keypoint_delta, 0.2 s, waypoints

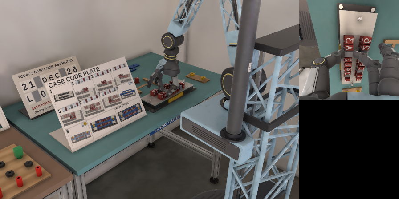R 82 760 1505, -9 99 8, -72 -12 68, 18, tips 0 -23 175, 30 94 177, 0 18 177, -30 95 176. Base. Camera 830, 0 48 88, 100 0 0

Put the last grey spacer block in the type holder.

R501503501489498509510502489t500512496i500500500m500480492r500500500 B500500500
